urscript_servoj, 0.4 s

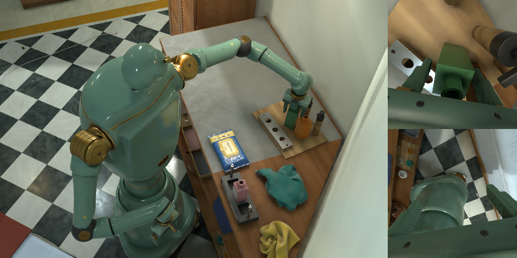R joints 19 36 -53 117 70 -115 96, 300 -170 764, 0 0 -100, 0 -100 0, 110. L joints 51 77 -57 76 111 -91 123, 412 587 896, 0 0 -100, 99 17 0, 68. Torso joints 353. Base. Camera 873 -654 2423, -39 46 -79, 77 63 -2
servoj([0.3296, 0.6300, -0.9293, 2.0473, 1.2168, -2.0118, 1.6794]) # right
rq_move(0) # right
servoj([0.8853, 1.3444, -1.0013, 1.3186, 1.9304, -1.5856, 2.1470]) # left
rq_move(98) # left
set_torso([0.353])
set_base([0.000, 0.000, 0.0000])

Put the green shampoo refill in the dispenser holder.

servoj([0.8866, 1.3474, -1.0001, 1.3216, 1.9334, -1.5895, 2.1491]) # left
rq_move(173) # left
set_base([0.000, 0.000, -0.0001])
